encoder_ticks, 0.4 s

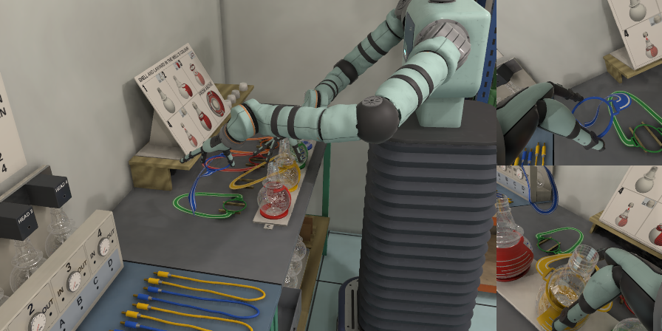R joints 42 20 -67 97 33 -73 111, 419 70 900, -4 42 -91, 100 3 -2, 81, tips 9 -11 103, 18 91 104, 4 132 82. L joints 43 68 -47 87 89 -47 47, 560 328 1016, 3 -37 -93, -100 -5 -1, 81, tips 15 -2 106, 23 -81 107, 3 -129 85. Torso joints 362. Base. Camera 261 1410 1596, 18 -87 -47, -98 -18 -5
2527,2279,1290,3151,2423,1215,3309,81,9,-11,103,18,91,104,4,132,82,2539,2822,1514,3035,3058,1518,2579,81,15,-2,106,23,-81,107,3,-129,85,362,0,0,2048

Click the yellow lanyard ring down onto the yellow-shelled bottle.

2521,2277,1286,3142,2401,1232,3308,81,10,-10,103,18,92,104,3,132,82,2539,2822,1514,3035,3058,1518,2579,76,15,-10,107,22,-74,108,4,-129,86,362,0,0,2048
